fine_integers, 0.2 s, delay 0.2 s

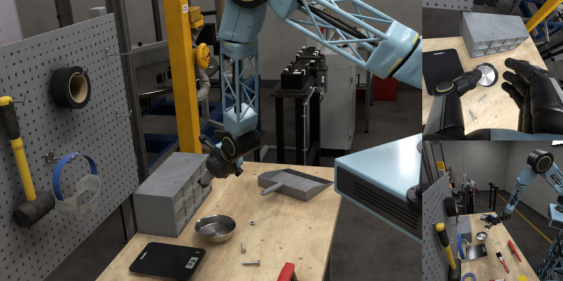R 730 274 1190, 74 1 -67, 31 -89 33, 45, tips 0 -35 176, 30 33 179, 0 33 178, -30 33 179. Camera -595 848 1883, 85 -37 -37, -43 -90 -8
72967,27401,119035,26400,6415,11831,4471,0,-3541,17622,3035,3322,17857,0,3260,17792,-3034,3308,17856

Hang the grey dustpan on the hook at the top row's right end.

75891,22337,117753,28673,2730,9938,4447,0,-3535,17631,3034,3266,17813,0,3333,17815,-3034,3254,17813
